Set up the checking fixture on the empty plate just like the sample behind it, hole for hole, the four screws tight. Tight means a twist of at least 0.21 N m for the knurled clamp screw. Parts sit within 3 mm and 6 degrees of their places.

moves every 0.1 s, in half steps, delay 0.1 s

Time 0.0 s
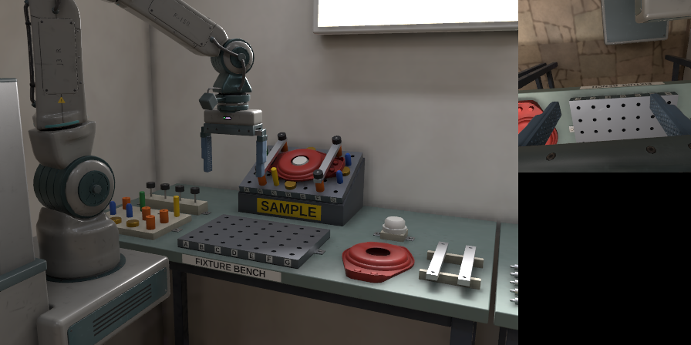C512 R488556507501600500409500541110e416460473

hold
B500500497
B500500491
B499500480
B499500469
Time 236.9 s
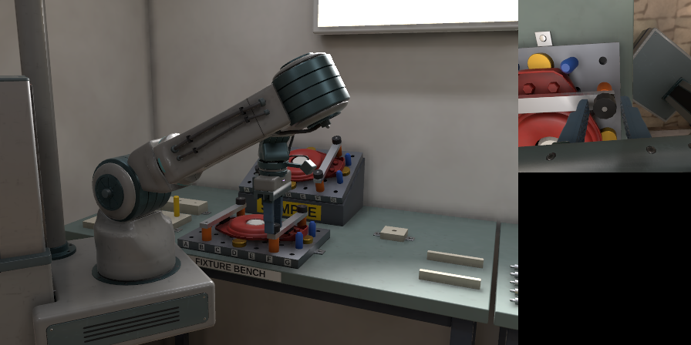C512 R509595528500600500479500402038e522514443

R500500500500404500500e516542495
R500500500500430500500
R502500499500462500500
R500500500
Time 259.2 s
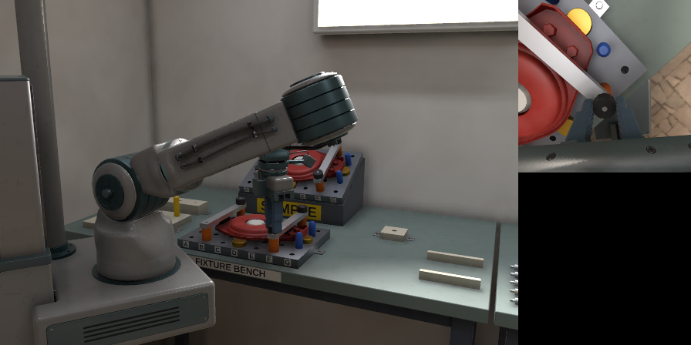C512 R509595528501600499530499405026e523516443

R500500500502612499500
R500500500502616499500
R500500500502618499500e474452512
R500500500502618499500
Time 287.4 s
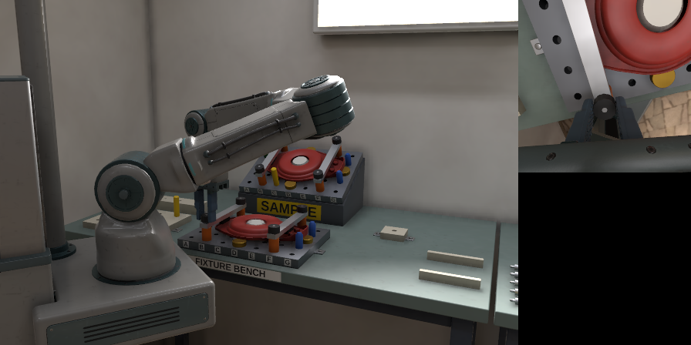C512 R469595548500600500571500429026e530517486

R500500500500618500500
R500500500500618500500e475450496
R502500499502618499500
R500500497502618499500e468446494
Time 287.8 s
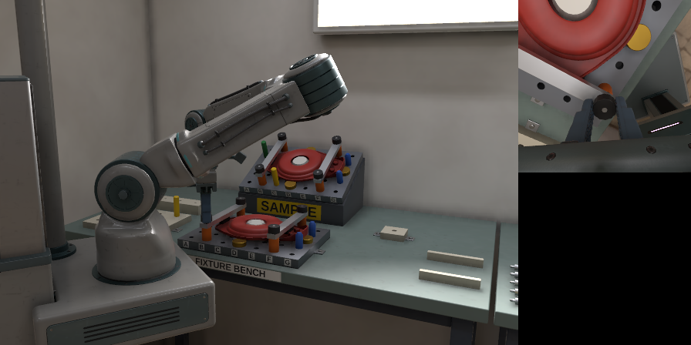C512 R469595548500600500495500400026e524507485

R500500497500620500500
R500500497500620500500e462444498
R500500497500618500500
R500500497500618500500e453444500
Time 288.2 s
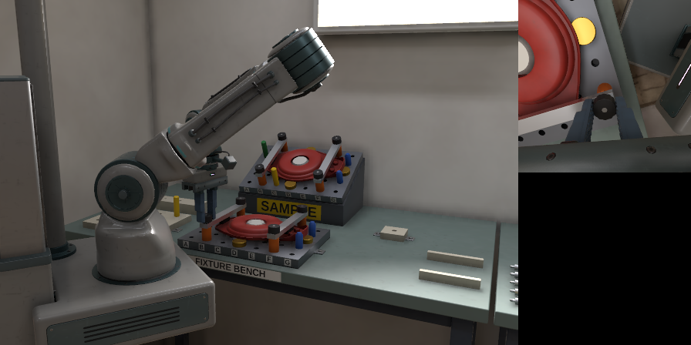C512 R469595548500600500422500437026e517495485

R499500496500618500500
R499500496500618500500e444444504
R499500496499618498500
R499500496499620498500e435446510
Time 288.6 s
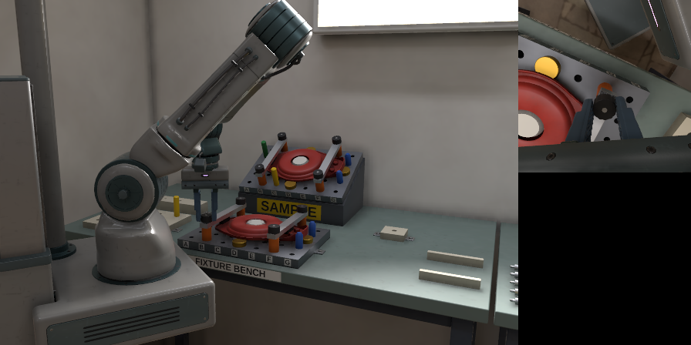C512 R469595548500600501401500515026e505484486

R499500496499620498500
R498500497500618500500
R496500495500618500500e429456515
R496500495499618498500
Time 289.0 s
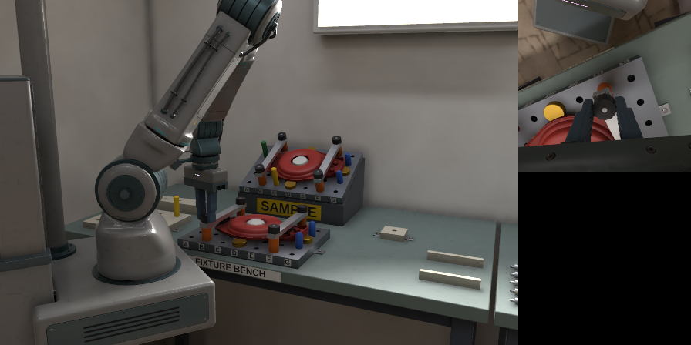C512 R469595548500600501454499589026e491474489

R496500495498618501500
R496500495500618500500e435474513
R498500497500618500500
R498500497500618500500
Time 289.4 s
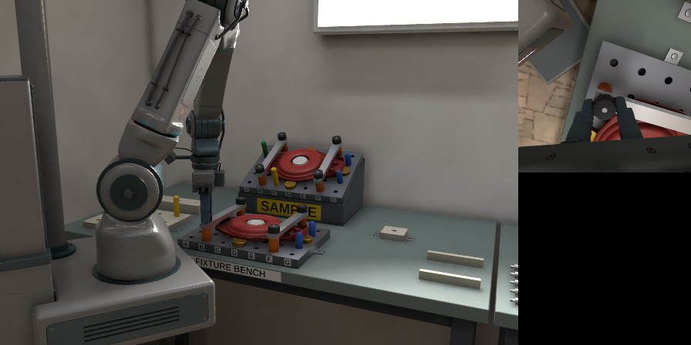C512 R469595548500600501525499597026e478468492

R498500497499614498500e451484514
R498500497499596498500
R498500497500570500500
R498500497500538500500
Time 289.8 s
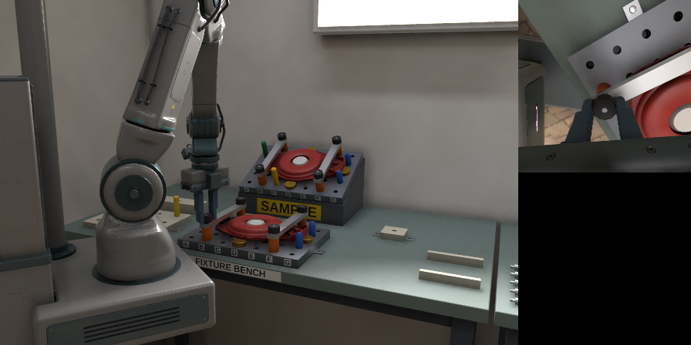C512 R469595548500600500584499555026e470466494

R498500497500514500500
hold
hold
R498500497500498500512
